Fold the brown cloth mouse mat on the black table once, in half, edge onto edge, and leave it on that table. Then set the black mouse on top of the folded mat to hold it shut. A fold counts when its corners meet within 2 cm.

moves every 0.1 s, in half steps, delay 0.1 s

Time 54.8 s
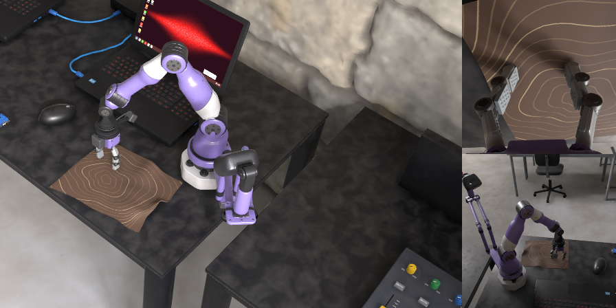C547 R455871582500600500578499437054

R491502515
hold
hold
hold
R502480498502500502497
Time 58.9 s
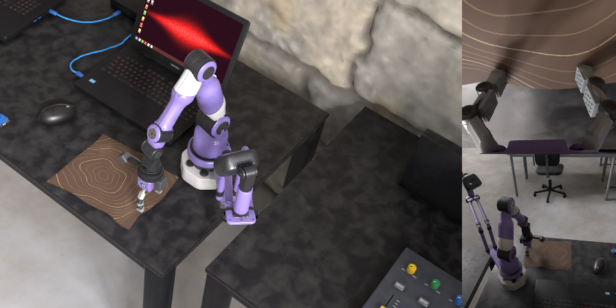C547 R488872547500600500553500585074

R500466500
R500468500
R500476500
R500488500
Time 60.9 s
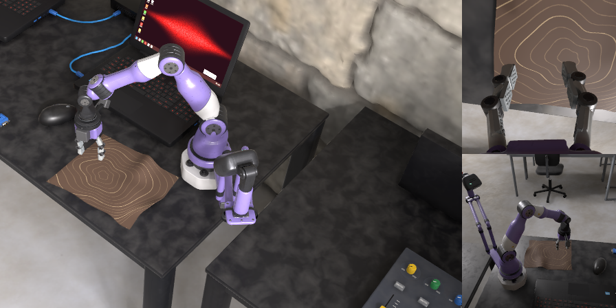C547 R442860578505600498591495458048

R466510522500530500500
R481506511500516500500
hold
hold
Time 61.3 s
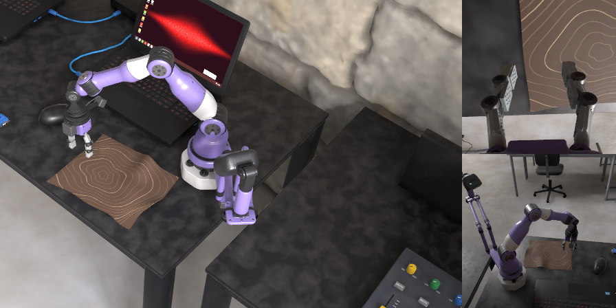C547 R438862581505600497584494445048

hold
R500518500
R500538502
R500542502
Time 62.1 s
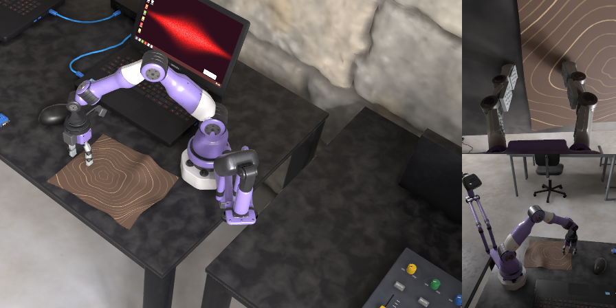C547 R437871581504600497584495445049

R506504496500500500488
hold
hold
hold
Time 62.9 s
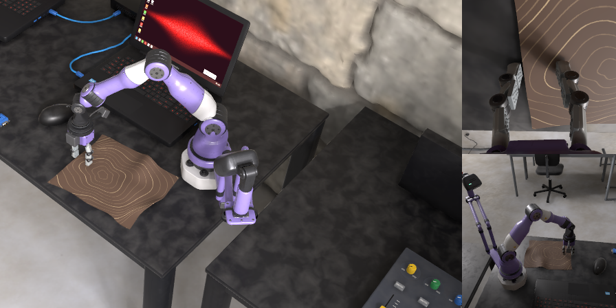C547 R438870580494600504583507445037

R506498494522500532490
R508500495520500527500
R508500495514498523490
R506502496511500515500
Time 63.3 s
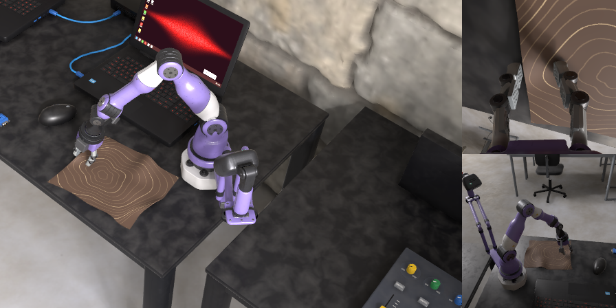C547 R440869579473595517580531448037

R504504498505500508500
R506504498500500500490
R506506496497500492490
R504506496497500492490
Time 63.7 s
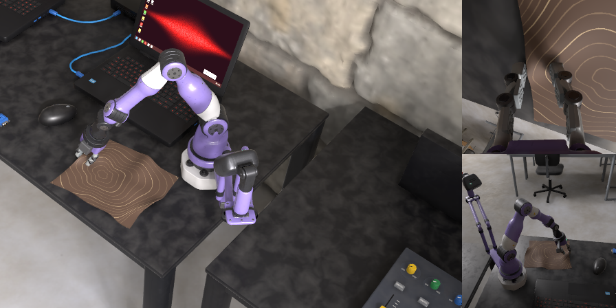C547 R441869579472594518579533449026

R504504498498500496490
R504506500498500498490
R502506500498500500490
R502506500500500500490
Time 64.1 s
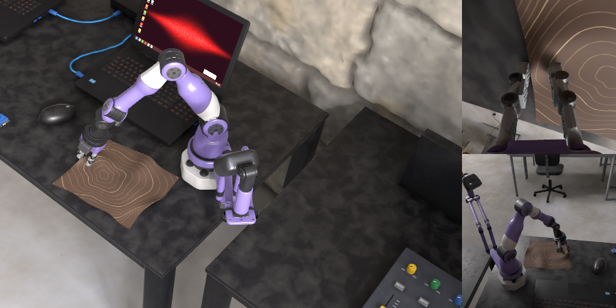C547 R441869579473595517580532448020

hold
R502506502500500498493
R502506502500500498493
R502506502500500498493
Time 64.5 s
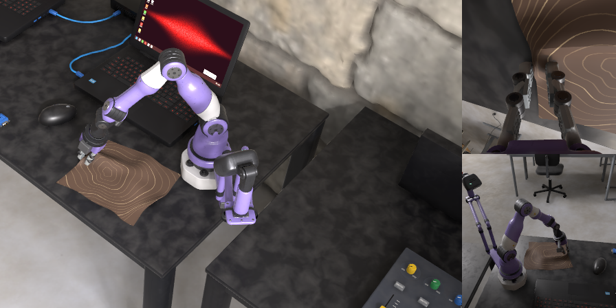C547 R441869578473595517580532449013

hold
hold
hold
hold
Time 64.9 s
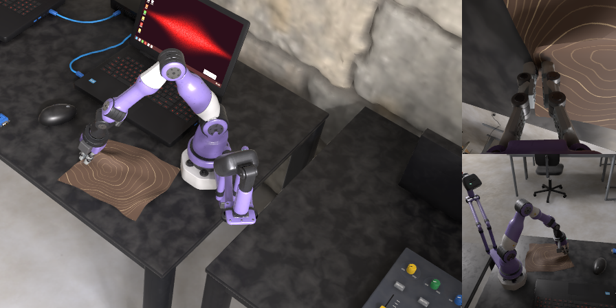C547 R441869579473595517580532449005

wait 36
R502500498
R504488498498500498500
R506472496498500496500
R513454491
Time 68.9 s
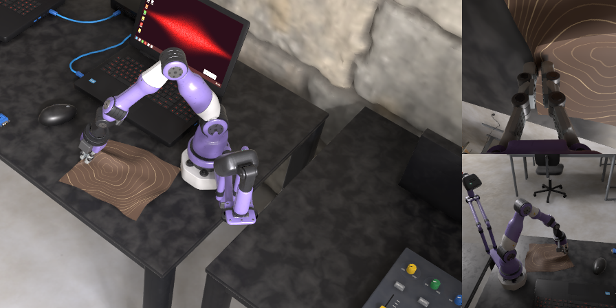C547 R442866578475595516580530448004

R519446489
R515464493
hold
hold
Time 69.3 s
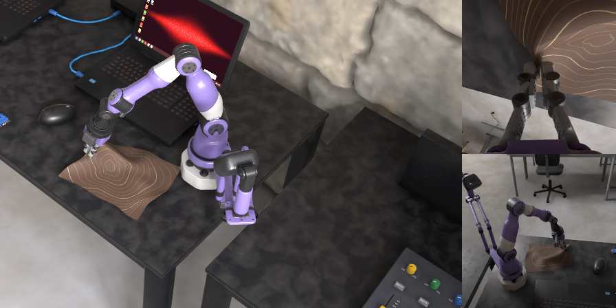C547 R445859577475595516580530448004

hold
hold
R496492500496514502500
R492484499494528504500
R490476501492540505500
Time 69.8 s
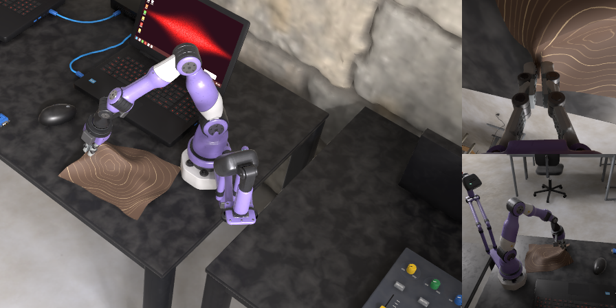C547 R444857577476596517574529439004

R490468501489548509500
R490462501487550509500
R490458503487550507500
R490454505489552509500
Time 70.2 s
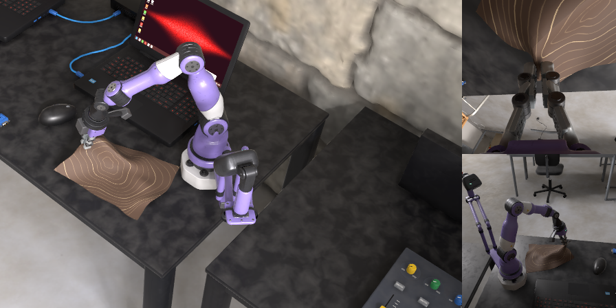C547 R442849577476596517544526414004

R492450505489552511500
R491442507489550513500
R491434509491550513500
R493430512491550513500
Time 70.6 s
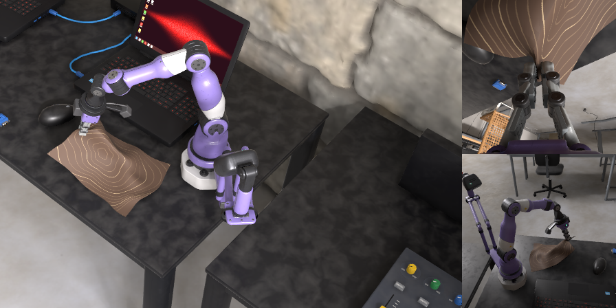C547 R440836579474595519505521402004

R493430512489548513500
R493432512491542513500
R495434512495534512500
R495438510497526512500
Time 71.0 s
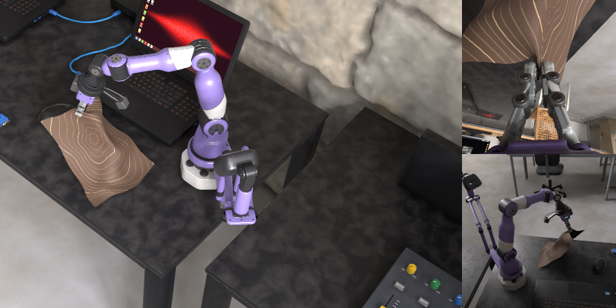C547 R439820581472593521472513405004

R495444510497522510500
R495458508497518508500
R498472504498512504500
R500486502500506502500
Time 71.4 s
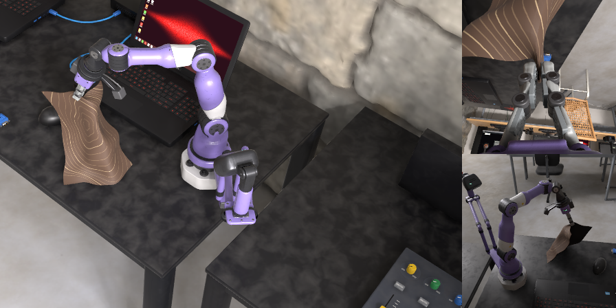C547 R438810583469592523458509410004

hold
hold
hold
hold
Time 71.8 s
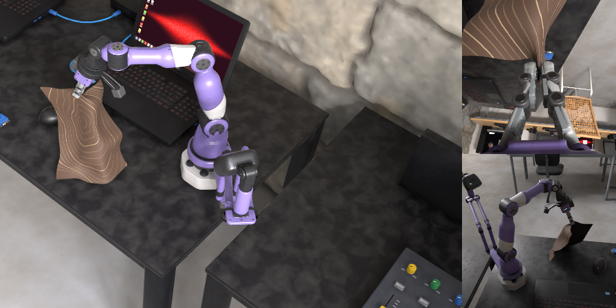C547 R438810583469592524457509410004

hold
hold
hold
hold
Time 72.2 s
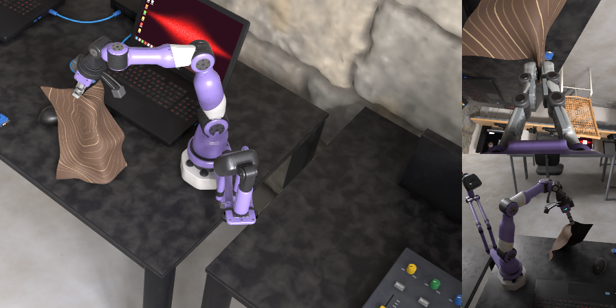C547 R438810583469592524457509410004

hold
hold
hold
hold
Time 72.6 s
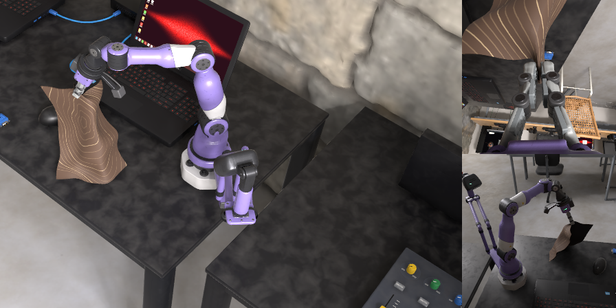C547 R438810583469592524457509410004

hold
hold
hold
hold
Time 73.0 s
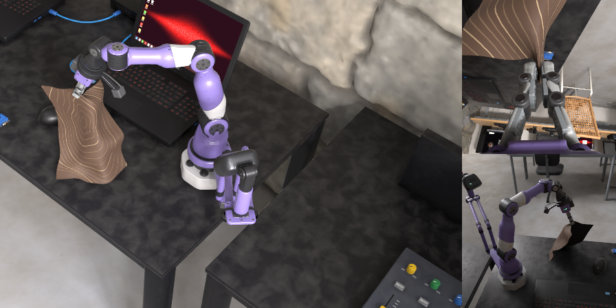C547 R438810583469592524457509410004

hold
hold
hold
hold
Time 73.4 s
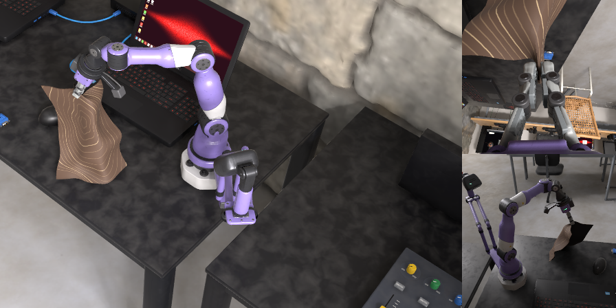C547 R438810583469592524457509410004

hold
hold
hold
hold
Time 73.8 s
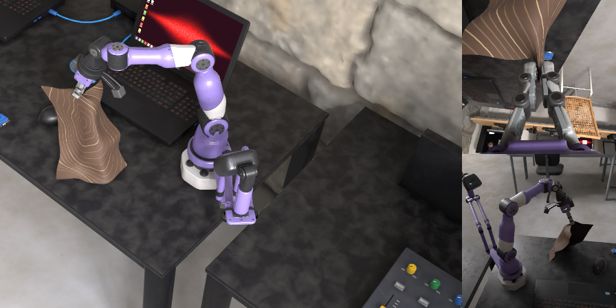C547 R438810583469592524457509410004

hold
hold
hold
hold
R515494489500488498500
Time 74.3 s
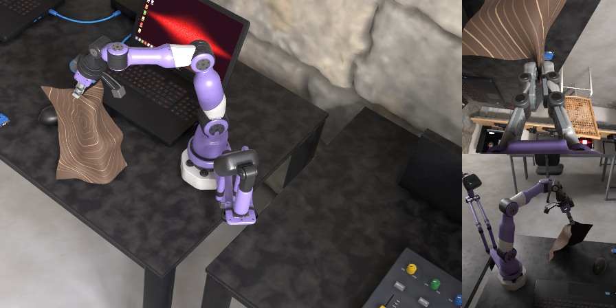C547 R438810583469592524457509410004

R532488476500476496500
R547486465502464494500
R559486456503454492500
R568492449499458490500
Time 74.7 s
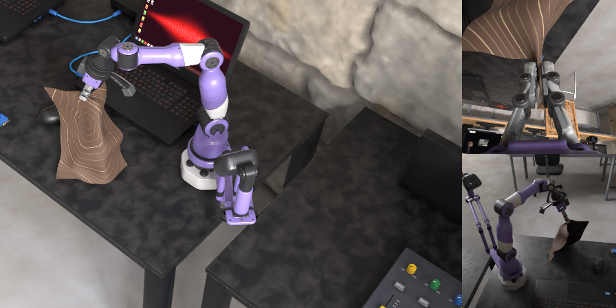C547 R446807577467593518478511403004

R572498445497466490500
R572504447495472490500
R568508451493478489500
R557518458493482487500
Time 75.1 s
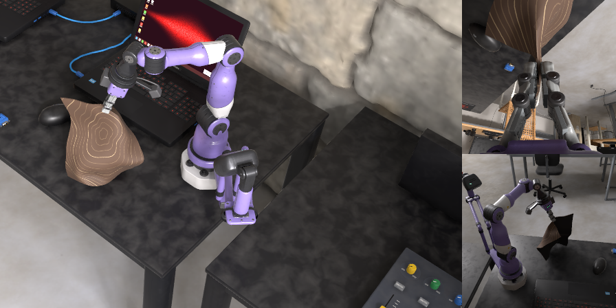C547 R462807566470595508503509400004

R542528467495484488500
R523540482497490490500
R504548496501498492500
R485546511503502492500
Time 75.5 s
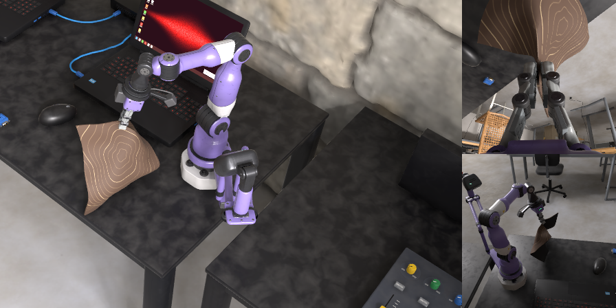C547 R469815560477597503513507401004

R468542522504502494500
R460542529506502494500
R460542531504502494500
R462544529502500494500
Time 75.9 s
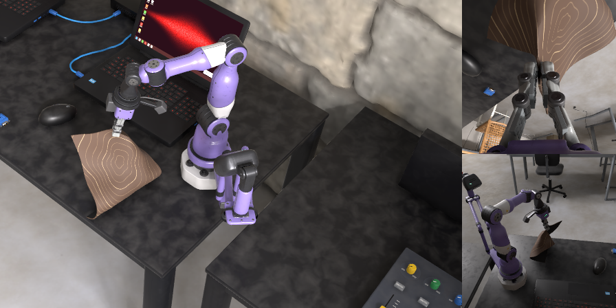C547 R462825565482598507512510401004

R464546526502500494500
R466544524502500496500
R470538522500502496500
R477530518500502496500
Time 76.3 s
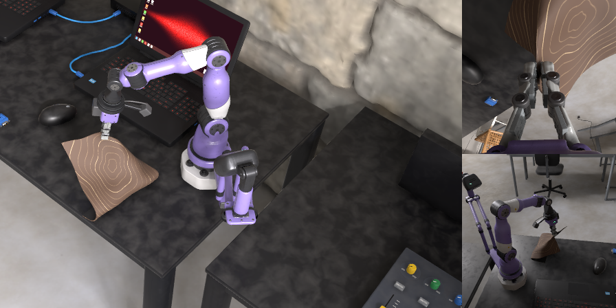C547 R454835571487599509512510401004

R483520513
R491510507
hold
R498500500
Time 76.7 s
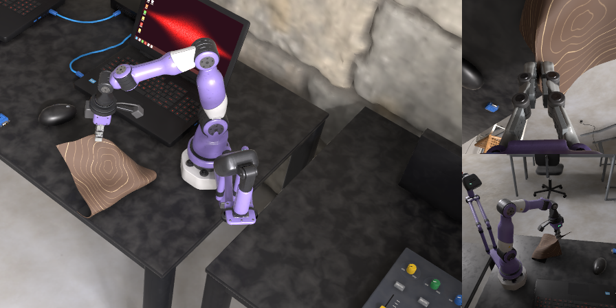C547 R451838573488599509512510401004

hold
R500500500
hold
hold
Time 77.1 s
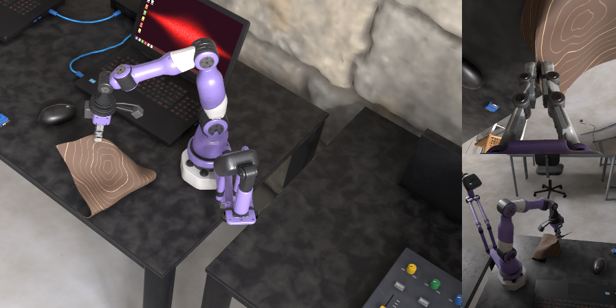C547 R451838573488599509512510401004

hold
hold
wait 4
R504482496498498502500
R508460495494496504500
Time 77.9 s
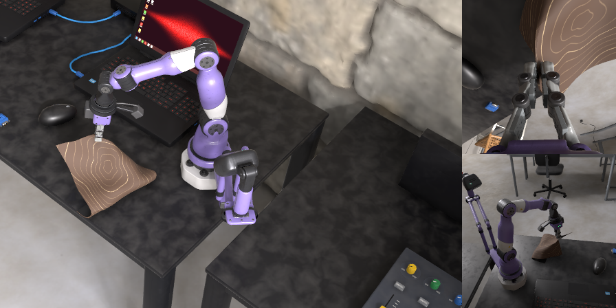C547 R451838573488599509512510401004

R511444493489494507500
R513432493489492509500
R513422493491486509500
R510418495495480510500
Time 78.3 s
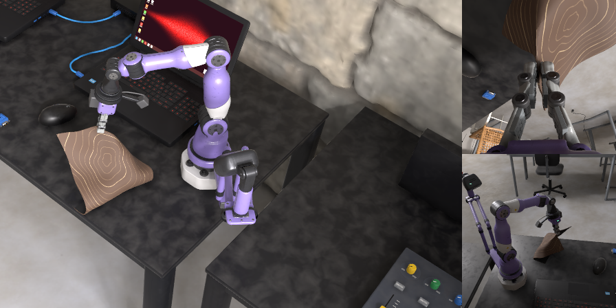C547 R454824571481598501517504402004

R508418497499474510500
R504420496505464510500
R504438496511448509500
R504460494516436507500
